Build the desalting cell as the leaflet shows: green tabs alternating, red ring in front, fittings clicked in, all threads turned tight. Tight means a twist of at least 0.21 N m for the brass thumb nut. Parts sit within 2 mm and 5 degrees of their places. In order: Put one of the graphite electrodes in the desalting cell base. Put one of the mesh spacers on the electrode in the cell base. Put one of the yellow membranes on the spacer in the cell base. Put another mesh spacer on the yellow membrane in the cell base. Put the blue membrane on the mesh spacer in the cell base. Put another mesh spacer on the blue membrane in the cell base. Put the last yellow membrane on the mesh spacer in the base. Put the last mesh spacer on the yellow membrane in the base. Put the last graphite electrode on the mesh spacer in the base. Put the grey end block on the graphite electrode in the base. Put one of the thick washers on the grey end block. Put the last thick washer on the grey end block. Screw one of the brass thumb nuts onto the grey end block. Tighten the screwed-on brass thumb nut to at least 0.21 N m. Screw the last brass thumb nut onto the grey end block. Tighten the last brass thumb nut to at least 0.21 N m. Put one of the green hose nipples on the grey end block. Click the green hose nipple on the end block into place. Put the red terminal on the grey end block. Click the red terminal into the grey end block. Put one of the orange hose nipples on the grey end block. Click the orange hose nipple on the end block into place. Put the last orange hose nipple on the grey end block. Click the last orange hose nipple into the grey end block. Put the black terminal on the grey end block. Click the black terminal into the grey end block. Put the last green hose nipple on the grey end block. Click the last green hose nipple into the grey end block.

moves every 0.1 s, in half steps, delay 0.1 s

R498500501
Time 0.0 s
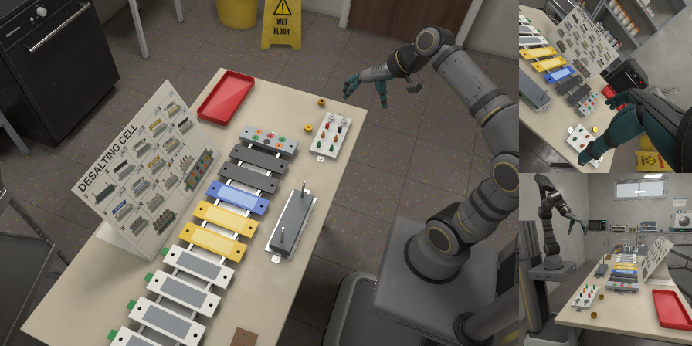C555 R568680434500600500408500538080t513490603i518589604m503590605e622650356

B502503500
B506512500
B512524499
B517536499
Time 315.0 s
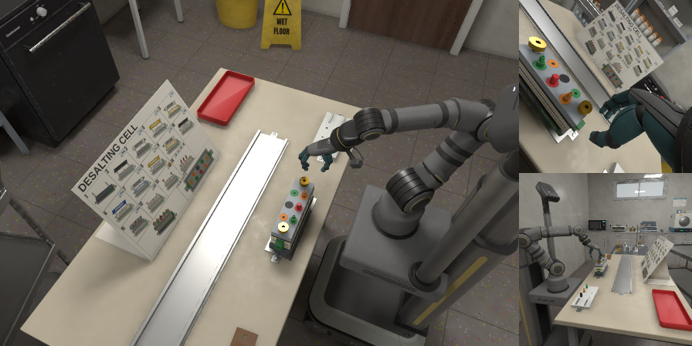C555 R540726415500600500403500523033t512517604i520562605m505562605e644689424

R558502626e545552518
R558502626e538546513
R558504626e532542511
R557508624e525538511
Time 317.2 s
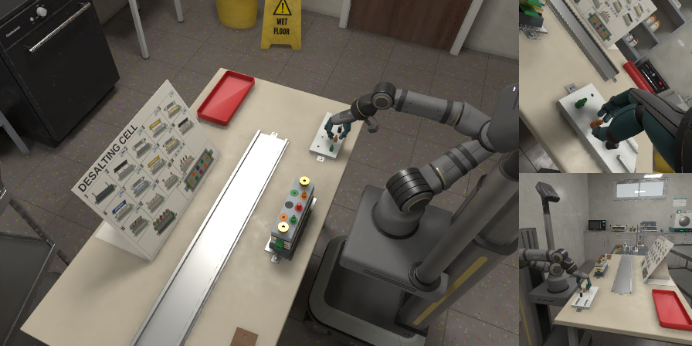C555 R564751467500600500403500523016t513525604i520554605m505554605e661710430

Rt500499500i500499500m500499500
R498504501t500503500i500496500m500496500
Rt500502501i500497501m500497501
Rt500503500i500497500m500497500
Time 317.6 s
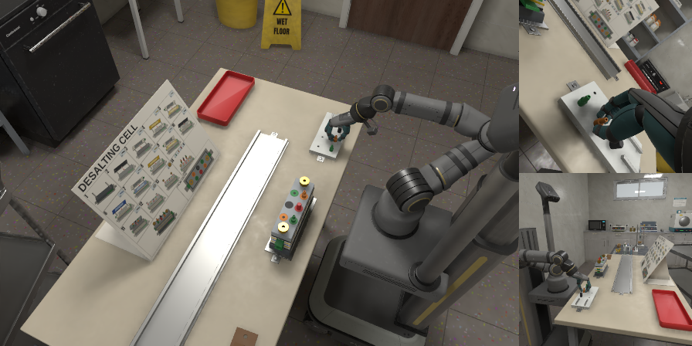C555 R564754467500600500403500523011t513527604i520551605m505551605e661710430

Ri500499499m500500499
Rt500504498m500500499
Ri499499499
R498496501t501504498i499498499m500499499
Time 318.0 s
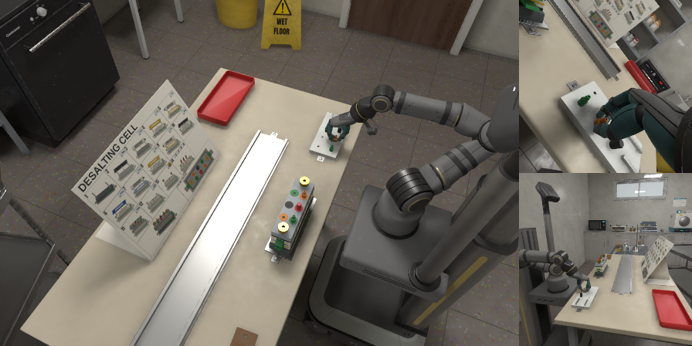C555 R564754467500600500403500523007t513529604i520550605m505549604e661710430

R498486501t501504499i499497499m500498499e500504504
R498460501500498500500e498504508
R497432499500496500500m500498500e494498510
R496402498499490498500t501505499i500496499e487492517
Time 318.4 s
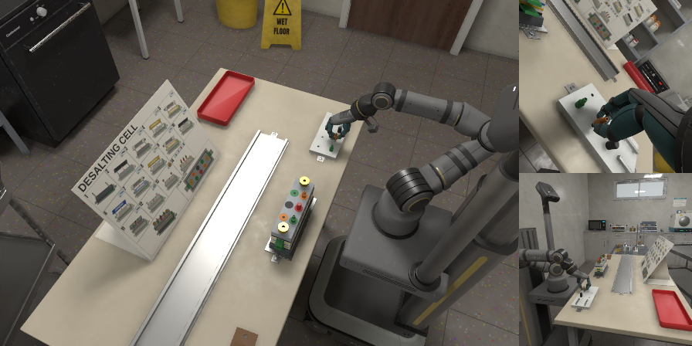C555 R564750467500600500403500522007t513530604i520550605m505549604e661711431

R492386491499482498500
R483384471500478500500t501506498m500498499
R471392450500474500500t501507498i499496499m500497499
R457418423498474501500e468472524
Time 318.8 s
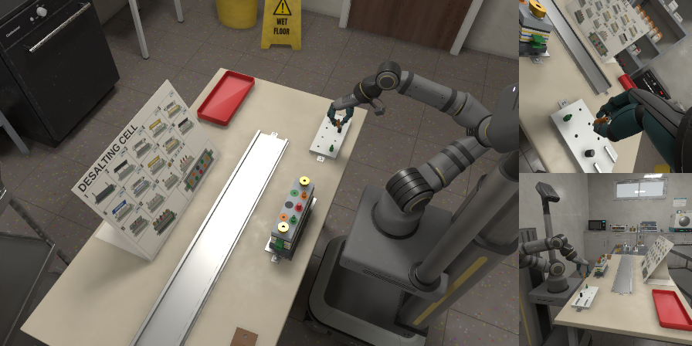C555 R563734466500600500401500514006t513530604i520549605m505549605e658709434

R447446406497474499500i499495499e466474525
R440472394498476501500m500496499e467474519
R437488389500478500500t501507498e464470514
R435496385500478500500e460466512
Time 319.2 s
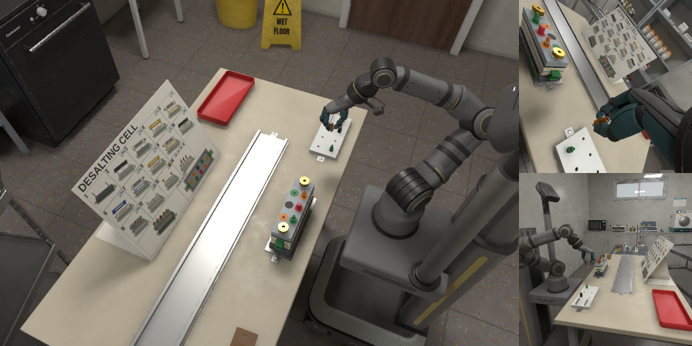C555 R553722448500600500400500498005t513530604i520549605m505548605e652704438

R435500385498480501500e453464511
R436502387498480501500e448460510
R436502387498480501500e443456506
R436500387498480501500e436454501
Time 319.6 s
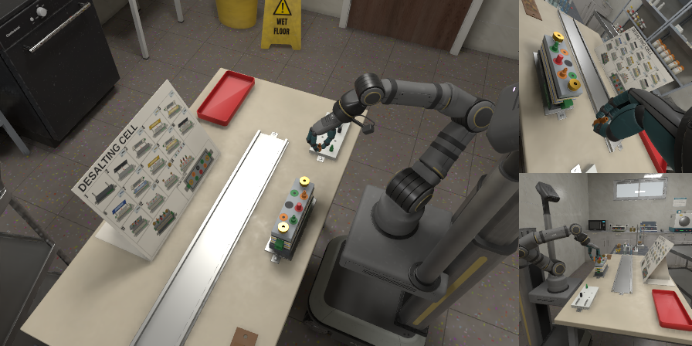C555 R543722428500600501401501485005t513530604i520549605m505548605e644697439

R435500385498480501500e430452495
R436500387498480501500e426452488
R436500387498480501500e421452479
R436500387498480501500e418454471
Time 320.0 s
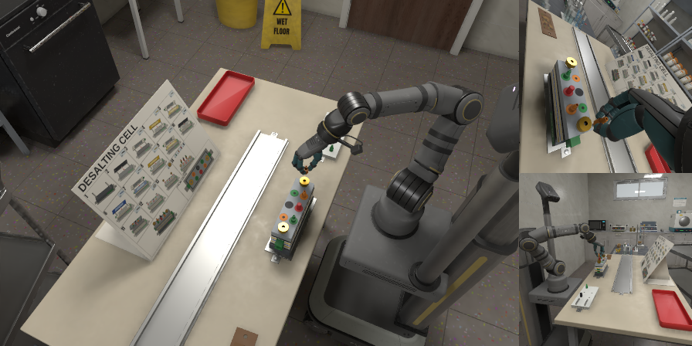C555 R532722408501600500404501473005t513530604i520549605m505548605e632688439

R436504387498480501500
R437514393498478501500
R444528405499478503500
R460544435499482503500
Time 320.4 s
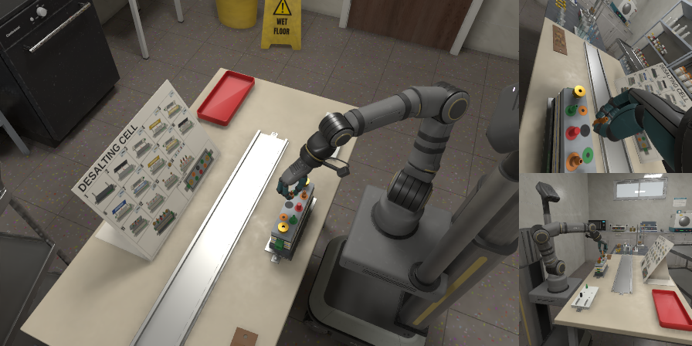C555 R522722391501600500407501463005t513530604i520549605m505548605e618680432

R478550466498488501500
R491540489498494501500
hold
hold
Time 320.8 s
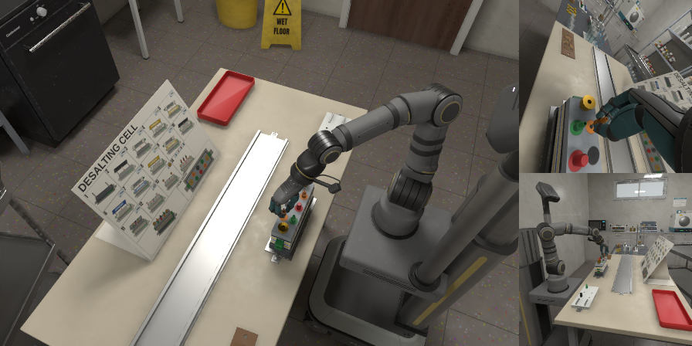C555 R517730382501600500411501455005t513530604i520549605m505548605e611678427

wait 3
R499500503
hold
hold
R500502504497500506500
R501502506495500512500
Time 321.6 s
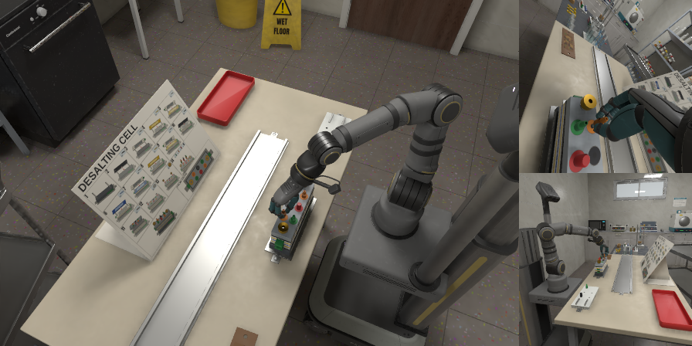C555 R517731382500600500411500455005t513530604i520549605m505548605e611678427

R501504506
R499504503497500506500
hold
R498504501
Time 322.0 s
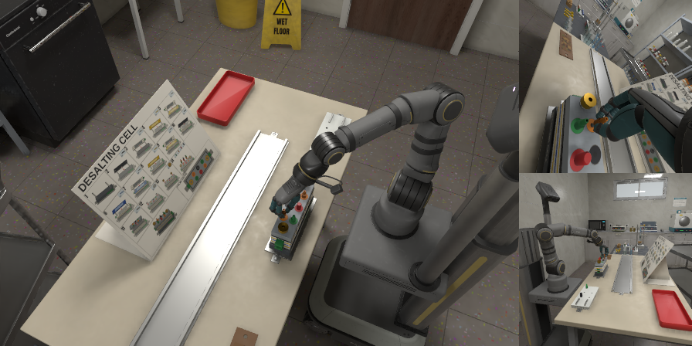C555 R517732383495600498411494455005t513530604i520549605m505548605e613679429

Rm499496498
hold
hold
R500504500
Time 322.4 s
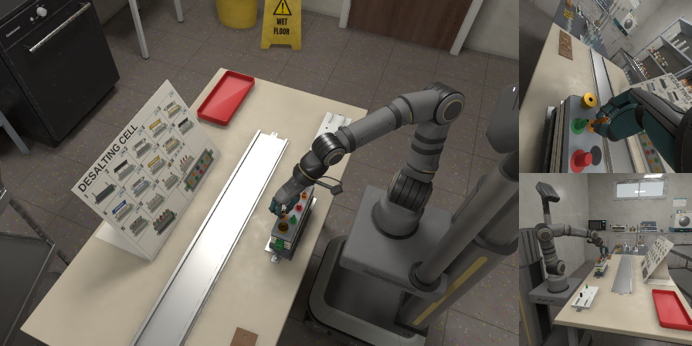C555 R517732382494600497411494455005t513530604i520549605m505547605e613679429

hold
R501504502
hold
R499504503
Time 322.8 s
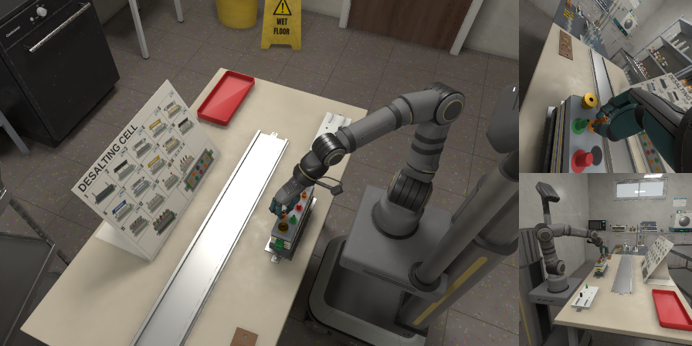C555 R517732382494600497411494455005t513530604i520549605m505547604e613679429

R499506503
hold
R498508501
R498506501
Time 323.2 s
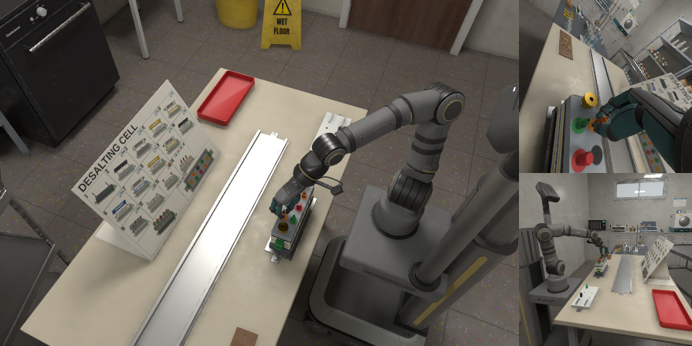C555 R517732382494600497411494455005t513530604i520549605m504547604e614679430

hold
hold
R498502501
R498496501
R500494500
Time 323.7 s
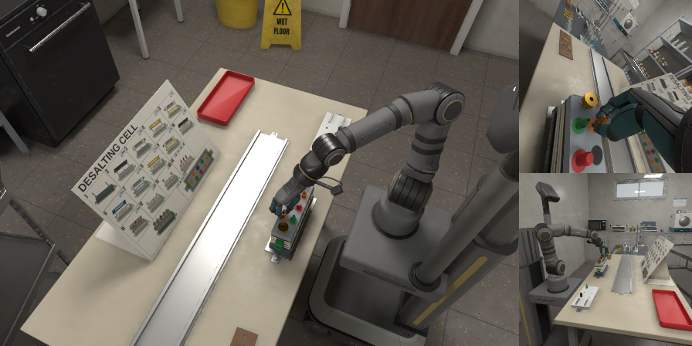C555 R517732382494600497411494455004t513530604i520549605m504546604e613679429

R501494502
R501494502t500507498i498494498m501498499
hold
hold
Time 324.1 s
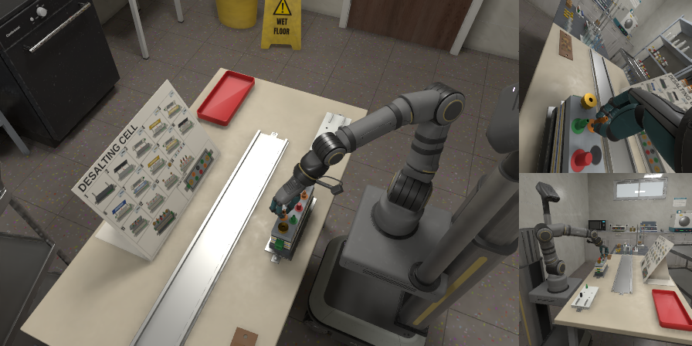C555 R518732382495600497411494455005t513530604i520549605m504547604e614679430

Rt500504499i499496499m500499500
hold
Rt500505499m500499499
hold
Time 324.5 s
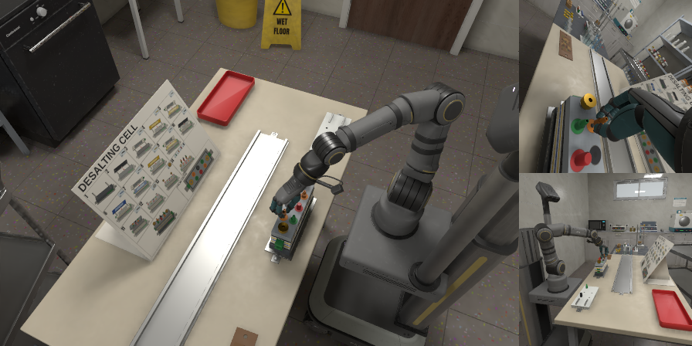C555 R518731382494600497411494455006t513530604i520549605m505547605e614679430

hold
R498500501502500496500
R498500501505500493500
R497502499
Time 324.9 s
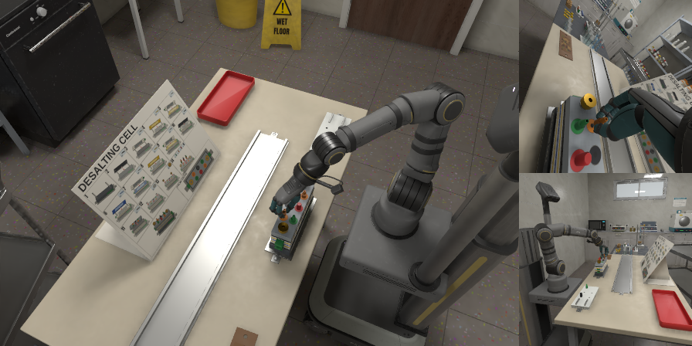C555 R518731382495600498411494455006t512530604i520549606m505548604e613679429

R500504500
hold
R499504503
hold
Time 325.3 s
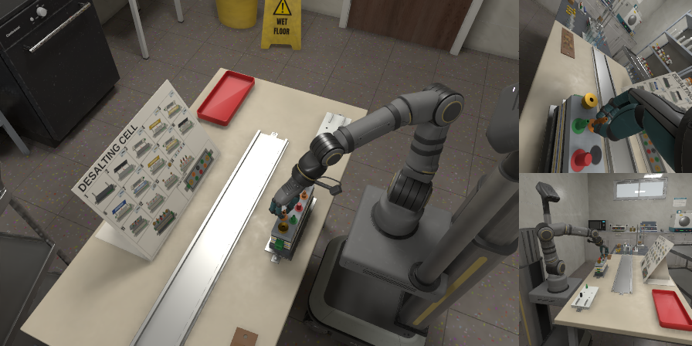C555 R518732382498600500411498455006t512530604i520549606m505548604e612678428

hold
R498502501
R500502500
hold
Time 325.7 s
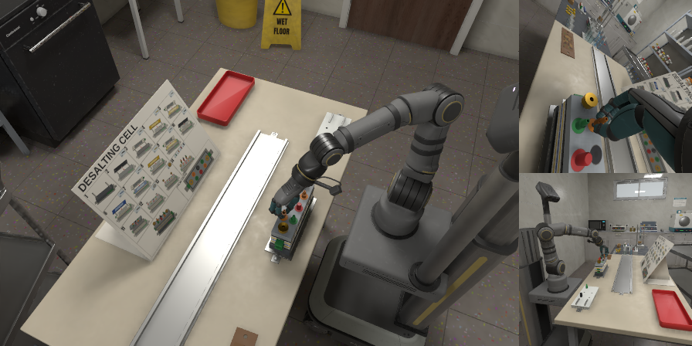C555 R517732382498600500411498455006t512530604i520549606m505548604e612678428

R501504502t501507498i499495498m500498499
Rt501506498i499496498
Rt501505498
R499502503
